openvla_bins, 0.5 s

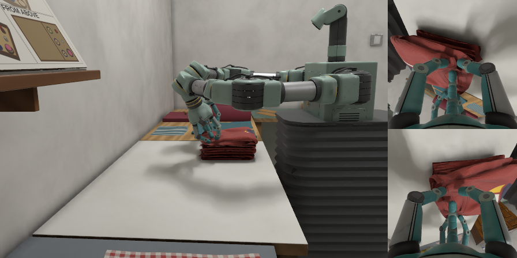R 67 -9 1382, 26 97 0, 75 -20 -63, 28, tips 0 -22 146, 19 11 146, -19 11 146. L 68 33 1265, 42 80 42, -73 58 -36, 20, tips 0 19 146, 15 -9 146, -15 -9 146. Base. Camera 368, -2 -98 -20

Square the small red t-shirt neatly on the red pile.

130 129 128 128 128 128 50 128 128 128 128 128 128 128 128 128 128 128 128 128 128 128 37 128 128 128 128 128 128 128 128 128 128 128 128
